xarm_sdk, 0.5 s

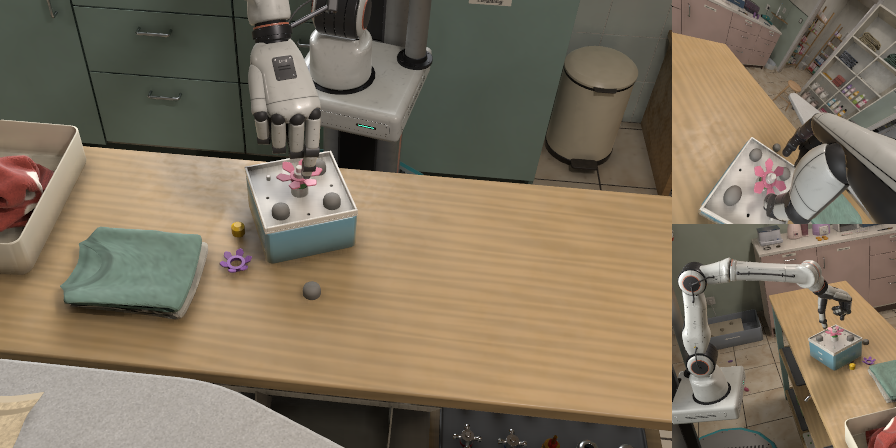R 622 110 183, 0 0 -100, 82 57 0, 48, tips 21 19 176, 21 114 178, 9 62 105, -14 57 94, -30 56 85. Camera 1607 500 1087, -66 -22 -72, -32 95 1
arm.set_servo_cartesian([622.0, 110.1, 183.3, -179.9, 0.0, 124.9])
arm.set_gripper_position(299)
arm.move_thumb(21.5, 18.8, 176.5)
arm.move_index(21.4, 114.0, 178.4)
arm.move_middle(8.9, 62.0, 105.4)
arm.move_ring(-13.9, 57.3, 93.7)
arm.move_little(-30.4, 55.6, 84.7)

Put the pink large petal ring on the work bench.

arm.set_servo_cartesian([621.8, 110.7, 151.3, -179.8, 0.0, 124.1])
arm.set_gripper_position(294)
arm.move_thumb(21.5, 20.3, 176.5)
arm.move_index(21.3, 112.5, 178.4)
arm.move_middle(9.0, 62.0, 105.5)
arm.move_little(-30.2, 55.6, 84.8)
